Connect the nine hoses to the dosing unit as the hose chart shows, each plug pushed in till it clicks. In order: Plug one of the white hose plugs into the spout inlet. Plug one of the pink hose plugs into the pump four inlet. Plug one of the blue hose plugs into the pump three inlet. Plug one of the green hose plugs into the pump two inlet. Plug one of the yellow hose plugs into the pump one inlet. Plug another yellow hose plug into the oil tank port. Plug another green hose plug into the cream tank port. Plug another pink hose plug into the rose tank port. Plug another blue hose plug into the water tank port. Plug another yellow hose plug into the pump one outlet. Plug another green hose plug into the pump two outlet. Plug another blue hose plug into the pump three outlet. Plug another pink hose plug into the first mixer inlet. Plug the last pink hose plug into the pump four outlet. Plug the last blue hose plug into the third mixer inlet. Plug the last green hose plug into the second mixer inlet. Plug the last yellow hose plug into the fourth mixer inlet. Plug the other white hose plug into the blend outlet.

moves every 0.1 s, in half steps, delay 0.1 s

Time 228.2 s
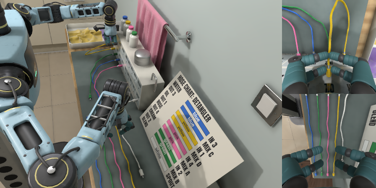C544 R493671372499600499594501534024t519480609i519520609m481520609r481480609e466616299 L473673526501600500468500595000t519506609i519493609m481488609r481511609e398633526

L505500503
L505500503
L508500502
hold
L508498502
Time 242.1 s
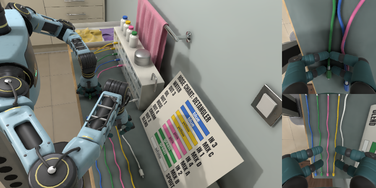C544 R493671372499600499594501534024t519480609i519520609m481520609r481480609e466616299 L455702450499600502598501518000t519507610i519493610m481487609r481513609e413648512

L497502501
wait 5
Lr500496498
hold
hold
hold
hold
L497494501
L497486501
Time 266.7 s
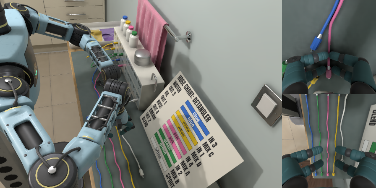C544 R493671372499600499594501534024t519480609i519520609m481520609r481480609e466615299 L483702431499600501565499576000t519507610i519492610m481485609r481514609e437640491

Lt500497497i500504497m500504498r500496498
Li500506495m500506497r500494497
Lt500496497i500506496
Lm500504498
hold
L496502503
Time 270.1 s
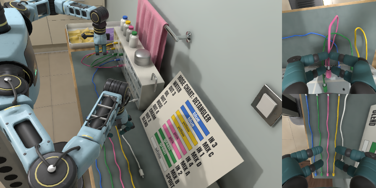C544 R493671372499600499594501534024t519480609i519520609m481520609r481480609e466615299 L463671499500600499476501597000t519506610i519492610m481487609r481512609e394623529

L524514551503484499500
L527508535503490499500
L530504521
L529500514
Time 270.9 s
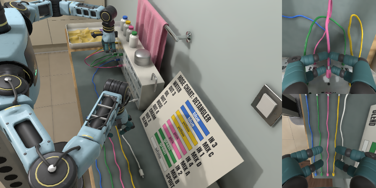C544 R493671372499600499594501534024t519480609i519520609m481520609r481480609e466615299 L472674509500600499466501594000t519506610i519492610m481487609r481512609e398625528

hold
hold
hold
hold
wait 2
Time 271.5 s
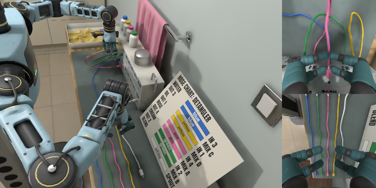C544 R493671372499600499594501534024t519480609i519520609m481520609r481480609e466615299 L473674509500600500466500594000t519506610i519492610m481487609r481512609e399625528

hold
hold
hold
hold
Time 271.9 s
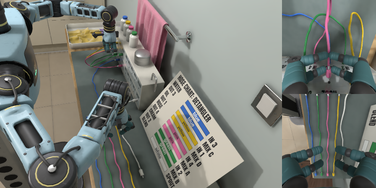C544 R493671372499600499594501534024t519480609i519520609m481520609r481480609e466615299 L473674510500600500466500594000t519506610i519492610m481487609r481512609e399625528

hold
hold
hold
hold
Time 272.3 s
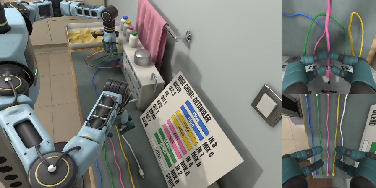C544 R493671372499600499594501534024t519480609i519520609m481520609r481480609e466615299 L473674510500600500466500594000t519506610i519492610m481487609r481512609e399625528

hold
hold
hold
hold
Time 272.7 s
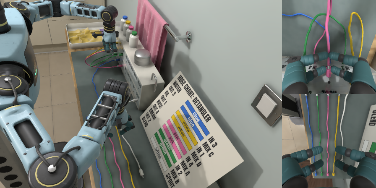C544 R493671372499600499594501534024t519480609i519520609m481520609r481480609e466615299 L473674510500600500466500594000t519506610i519492610m481487609r481512608e399625528

hold
hold
hold
hold
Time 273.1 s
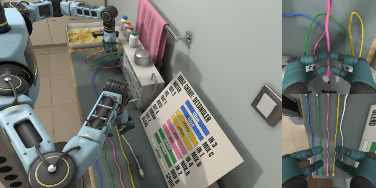C544 R493671372499600499594501534024t519480609i519520609m481520609r481480609e466615299 L473674510500600500466500594000t519506610i519492610m481487609r481511608e399625528

hold
hold
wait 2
Lr500497498
hold
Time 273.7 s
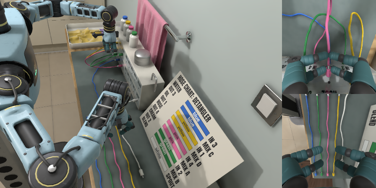C544 R493671372499600499594501534024t519480609i519520609m481520609r481480609e466615299 L473674510500600500466500594000t519506610i519492610m481487609r481511608e399625528

hold
hold
hold
hold
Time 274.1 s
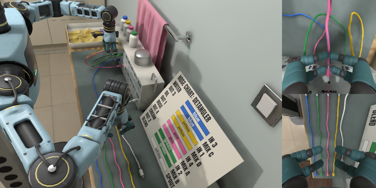C544 R493671372499600499594501534024t519480609i519520609m481520609r481480609e466615299 L473674510500600500466500594000t519506610i519492610m481487608r481511608e399625528

hold
hold
hold
hold
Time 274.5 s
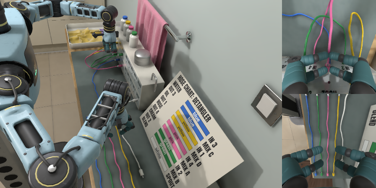C544 R493671372499600499594501534024t519480609i519520609m481520609r481480609e466615299 L473674510500600500466500594000t519507610i519492610m481490607r481509607e399625528

hold
hold
hold
hold
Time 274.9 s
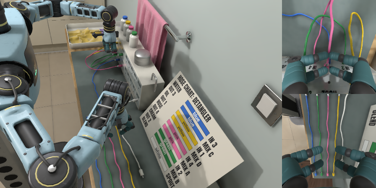C544 R493671372499600499594501534024t519480609i519520609m481520609r481480609e466615299 L473674510500600500466500594000t519507610i519492610m481490606r481509607e399625528

hold
hold
hold
Re502510501 L487494496500502500500e495506502
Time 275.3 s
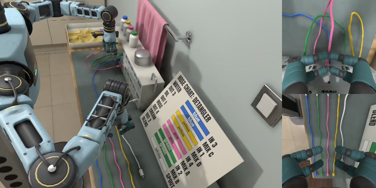C544 R493671372499600499594501534024t519480609i519520609m481520609r481480609e466615299 L473674510500600500466500594000t519507610i519492610m481490606r481509607e399625528

L478486490
L470480484500504500500
L468478478500506500500
L467482471500508500500
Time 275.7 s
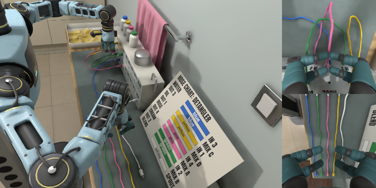C544 R493671372499600499594501534024t519480609i519520609m481520609r481480609e466616299 L470672508501600500467500595000t519507610i519492610m481490606r481509607e397625528

L469486463500512500500
L476492449500516500500
L483498434500522500500
L494504411499528502500
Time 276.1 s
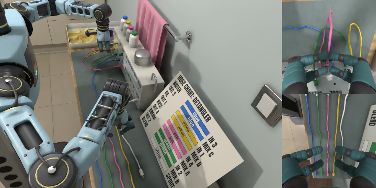C544 R493671372499600499594501534024t519480609i519520609m481520609r481480609e466616299 L465670502501600500474500596000t519507610i519492610m481490606r481509607e395624529

L504508395499534502500
L515514390499538502500
L524522394498540499500
L531540406498540499500
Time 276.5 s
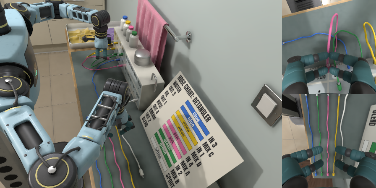C544 R493671372499600499594501534024t519480609i519520609m481520609r481480609e466616299 L466671486500600500492500600000t519507610i519492610m481490606r481509607e403628526

L534558419499538502500
L532572433499534502500
L529576445499530502500
L523572458500524500500e532524471
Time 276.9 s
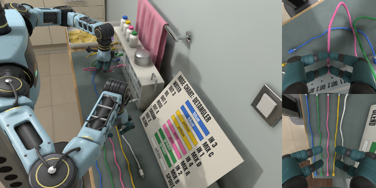C544 R493671372499600499594501534024t519480609i519520609m481520609r481480609e466616299 L472680471499600500515500599000t519507610i519492610m481490606r481509607e414633519

L517562468500520500500
L514550480499514497500
L511542487499510497500
L508536493499508497500
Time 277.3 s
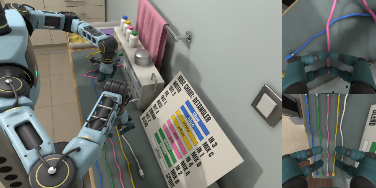C544 R493671372499600499594501534024t519480609i519520609m481520609r481480609e466616299 L476691465498600500527500596000t519507610i519492610m481490606r481509607e419637514

L505530494
L504518497
L501508498500502500500
hold
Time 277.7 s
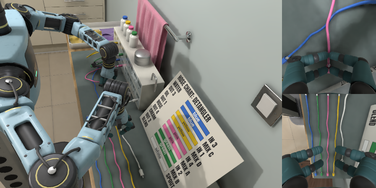C544 R493671372499600499594501534024t519480609i519520609m481520609r481480609e466616299 L477697463499600500531500595000t519507610i519492610m481490606r481509607e420639513

hold
hold
L497502501
L497506501
L497508501
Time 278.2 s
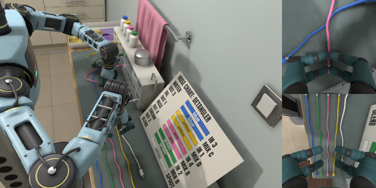C544 R493671372499600499594501534024t519480609i519520609m481520609r481480609e466616299 L477697463498600500531500595000t519507610i519492610m481490606r481509607e420639513

L497510501
L498510499
L498508499
L497506501
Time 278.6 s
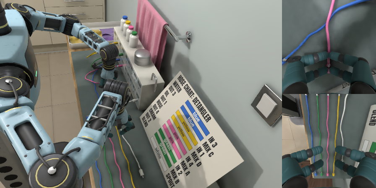C544 R493671372499600499594501534024t519480609i519520609m481520609r481480609e466616299 L477699463498600500531500595000t519507610i519492610m481490606r481509607e420640512

hold
hold
hold
hold
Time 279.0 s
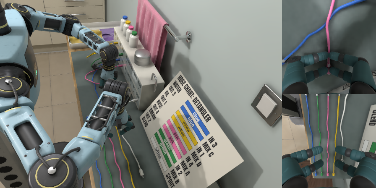C544 R493671372499600499594501534024t519480609i519520609m481520609r481480609e466616299 L477699463499600500531500595000t519507610i519492610m481490606r481509606e420640512

Lt500500498i500501498m500498501r500502501
L498500499t500508499i500494499m500494502r500507502
Lt500510499i500489499m500491502r500510502
Lt500512500i500489500m500492502r500509502
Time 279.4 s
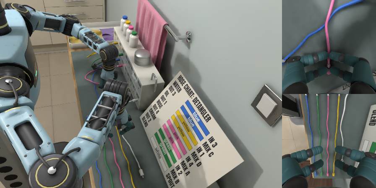C544 R493671372499600499594501534024t519480609i519520609m481520609r481480609e466616299 L477700463499600500531500595002t519509609i519491609m481488607r481511607e420640512

Lt500507500
Li500497500
Lt500501500
hold
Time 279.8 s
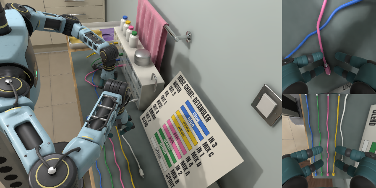C544 R493671372499600499594501534024t519480609i519520609m481520609r481480609e466616299 L477700463498600500531500595023t519520609i519481609m481481609r481519609e420640512

hold
L499498497500490500500
L498498495500480500500
L497498492501472498500
L495498491501470498500
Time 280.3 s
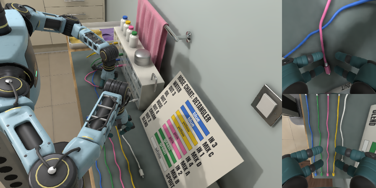C544 R493671372499600499594501534024t519480609i519520609m481520609r481480609e466616299 L477699463498600500525500597023t519520609i519481609m481481609r481519609e420641512

L494498490498470499500
L495498491498472499500
L496498494
L497498496500490500500
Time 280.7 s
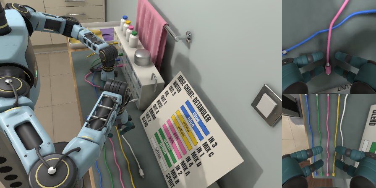C544 R493671372499600499594501534024t519480609i519520609m481520609r481480609e466616299 L476699461499600500508501600023t519520609i519481609m481481609r481519609e420642511

hold
hold
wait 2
L500502500500502500500
L503506499
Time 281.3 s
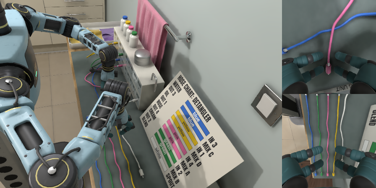C544 R493671372499600499594501534024t519480609i519520609m481520609r481480609e466616299 L476699461499600500505500600023t519520609i519481609m481481609r481519609e420642511

L503510499
L503510499501502498500
L500508500
L498506499
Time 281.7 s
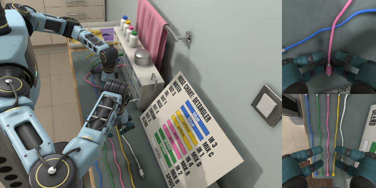C544 R493671372499600499594501534024t519480609i519520609m481520609r481480609e466616299 L477701461499600500506500600023t519520609i519481609m481481609r481519609e420643511

L497504501500500500500
L497504501
L497504501
L498504499
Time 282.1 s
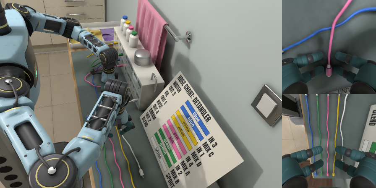C544 R493671372499600499594501534024t519480609i519520609m481520609r481480609e466616299 L477702461499600500507500600023t519520609i519481609m481481609r481519609e420643510

L498504499
hold
L498504499
L498498499
hold
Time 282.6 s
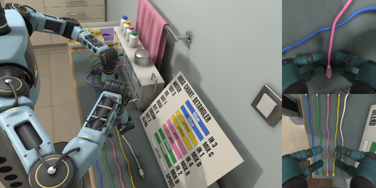C544 R493671372499600499594501534024t519480609i519520609m481520609r481480609e466616299 L477702461499600500506500600023t519520609i519481609m481481609r481520609e420643510

hold
L497500501
hold
hold
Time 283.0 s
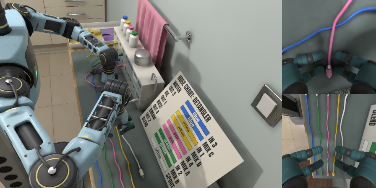C544 R493671372499600499594501534024t519480609i519520609m481520609r481480609e466616299 L477702460499600500506500600023t519520609i519481609m481481609r481520609e420643510

Lt500495500i500505500m500505500r500495500
hold
Lt500495500i500505500m500505500r500495500
Lt500495500i500505500m500505500r500495500
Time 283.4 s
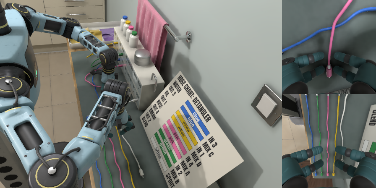C544 R493671372499600499594501534024t519480609i519520609m481520609r481480609e466616299 L477702460499600500506500600016t519516609i519484609m481484609r481517609e420643510

Lt500495500i500505500m500505500r500495500
Lt500495500i500505500m500502500r500498500
Lt500495500i500505500m500499500r500501500
Lt500495500i500505500
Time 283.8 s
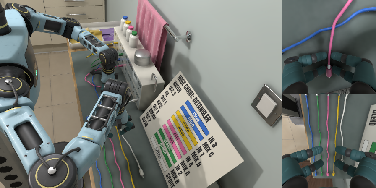C544 R493671372499600499594501534024t519480609i519520609m481520609r481480609e466616299 L477702460499600500506500600005t519511609i519489609m481487609r481514609e420643510

Lt500495500i500505500
Lt500499499i500501499m500501500r500499500
Lt500498498i500504497m500504498r500496498
Lt500497497i500506496m500506497r500494497
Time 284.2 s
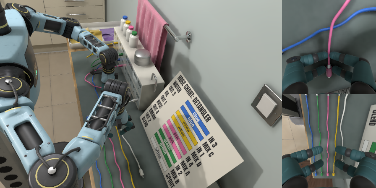C544 R493671372499600499594501534024t519480609i519520609m481520609r481480609e466616299 L477702461499600500506500600002t519508610i519490610m481486609r481515609e420643510

hold
hold
Li500505497
hold
L498502499
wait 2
L498492499t500495497i500507496m500505497r500494497
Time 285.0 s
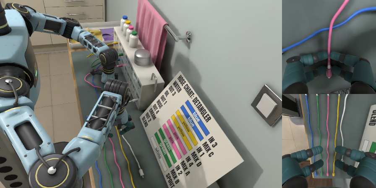C544 R493671372499600499594501534024t519480609i519520609m481520609r481480609e466616299 L477702460499600500506500600001t519508609i519491609m481488609r481513609e420643510

L498484499i500507495m500506496
L496472500r500494496
L493466501
L491458505
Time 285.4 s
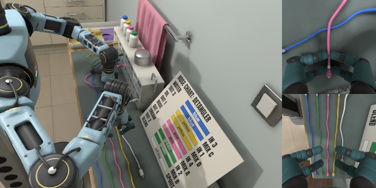C544 R493671372499600499594501534024t519480609i519520609m481520609r481480609e466616299 L477700460499600500506500600001t519508609i519491609m481488609r481513609e420643510

L488450507500498500500
L482438514500496500500
L475426519500494500500
L468418529500490500500
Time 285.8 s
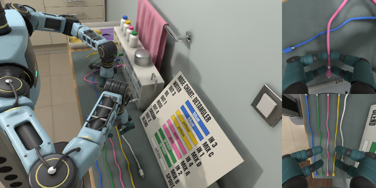C544 R493671372499600499594501534024t519480609i519520609m481520609r481480609e466616299 L475692461500600500506500600001t519508609i519491609m481488609r481513609e420640513

L464414538501488498500
L463422549500486500500
L466434561500484500500
L466448581499480502500
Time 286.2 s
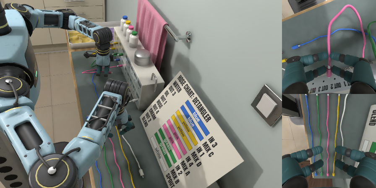C544 R493671372499600499594501534024t519480609i519520609m481520609r481480609e466616299 L470678467501600500499500600001t519508609i519491609m481488609r481513609e415635519

L463456600499478502500
L463466611499476502500
L465476614500476500500
L478494607502478501500
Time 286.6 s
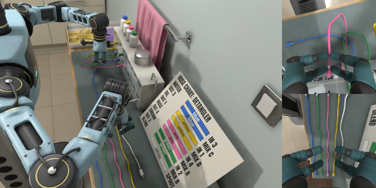C544 R493671372499600499594501534024t519480609i519520609m481520609r481480609e466616299 L464670483501600499487501599001t519508609i519491609m481488609r481513609e403629526

L493508599502480501500
L511520587502484501500
L526522576502486501500
L533518560
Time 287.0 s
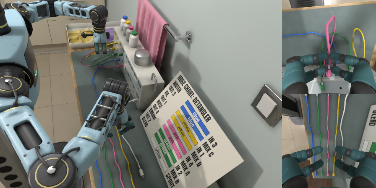C544 R493671372499600499594501534024t519480609i519520609m481520609r481480609e466616299 L462670500501600499475501597001t519508609i519491609m481488608r481513609e393626529

L536514541
L534508525501498498500
L532504516
L531500510
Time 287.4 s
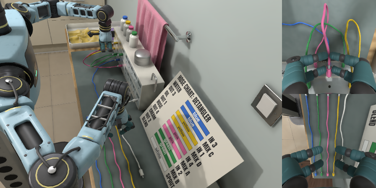C544 R493671372499600499594501534024t519480609i519520609m481520609r481480609e466616299 L468673509500600499471501596001t519508609i519491609m481488608r481513609e395627528

L527500508e528498493
L518498504
L508498502
hold
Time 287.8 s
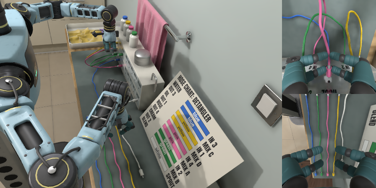C544 R493671372499600499594501534024t519480609i519520609m481520609r481480609e466616299 L473673510500600499471501596001t519508609i519491609m481488608r481513609e399627527

hold
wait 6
L500500500
L502500501r500494496
L505500503
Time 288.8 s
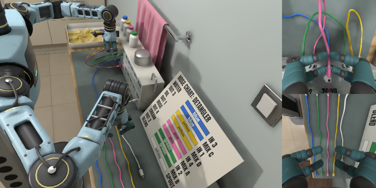C544 R493671372499600499594501534024t519480609i519520609m481520609r481480609e466616299 L474673510501600500471501596001t519508609i519491609m481488608r481513609e400627527

L505500503
L505500503
L505498503
L505498503
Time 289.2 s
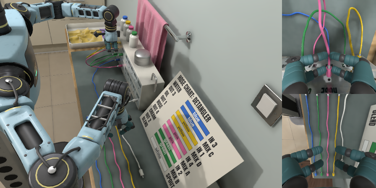C544 R493671372499600499594501534024t519480609i519520609m481520609r481480609e466616299 L475674511501600499471501596001t519508609i519491609m481488608r481513609e401627527

L504498502
L504498502
hold
L503498499
